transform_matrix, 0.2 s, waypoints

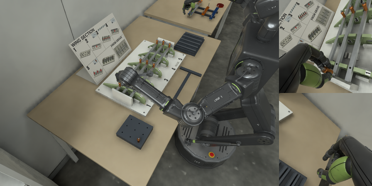R 475 -445 183, 0 1 -100, 100 -1 0, 11, tips 15 28 125, 15 65 126, 7 43 74, -10 40 66, -22 39 60. L 568 363 146, 6 -2 -100, -64 76 -6, 4, tips 15 -37 124, 24 -58 125, 6 -55 125, -10 -43 56, -22 -42 50. Base. Camera 239 909 884, 26 -56 -78, -90 -43 0
right matrix: 0.011 1.000 -0.002 0.475 1.000 -0.011 0.005 -0.445 0.005 -0.002 -1.000 0.183; gripper: 0.011; thumb: 0.015 0.028 0.125; index: 0.015 0.065 0.126; middle: 0.007 0.043 0.074; ring: -0.010 0.040 0.066; little: -0.022 0.039 0.060
left matrix: -0.762 -0.645 0.063 0.568 -0.647 0.762 -0.019 0.363 -0.036 -0.056 -0.998 0.146; gripper: 0.004; thumb: 0.015 -0.037 0.124; index: 0.024 -0.058 0.125; middle: 0.006 -0.055 0.125; ring: -0.010 -0.043 0.056; little: -0.022 -0.042 0.050
base: 0.000 0.000 0.000

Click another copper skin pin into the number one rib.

right matrix: 0.011 1.000 -0.002 0.475 1.000 -0.011 0.006 -0.445 0.006 -0.002 -1.000 0.183; middle: 0.006 0.044 0.074; ring: -0.010 0.040 0.065; little: -0.021 0.039 0.059
left matrix: -0.761 -0.645 0.067 0.586 -0.648 0.762 -0.021 0.332 -0.037 -0.060 -0.998 0.143; gripper: 0.000; thumb: 0.015 -0.048 0.120; index: 0.023 -0.053 0.123; middle: 0.006 -0.048 0.122; ring: -0.010 -0.044 0.056; little: -0.021 -0.042 0.050
